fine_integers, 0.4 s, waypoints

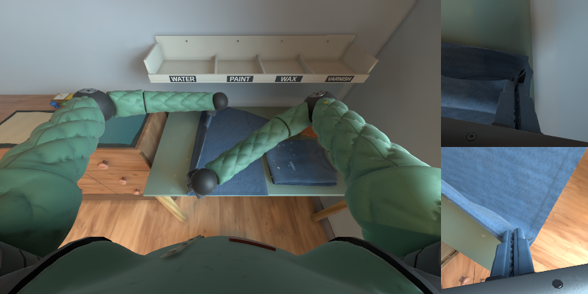R 415 122 836, 32 32 -89, -77 -46 -44, 2. L 905 75 888, 63 33 -70, 77 -27 57, 4. Base. Head 0 52. Camera 140 1 1481, 61 0 -79, 0 -100 0
41507,12198,83573,-23581,12919,-1851,195,90489,7498,88818,20868,17854,11252,361,0,0,0,5,9057

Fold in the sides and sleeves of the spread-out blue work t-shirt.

41563,9879,82855,-22404,12635,-971,0,90738,1670,87127,21966,18561,11703,46,-2,3,-1,5,9052
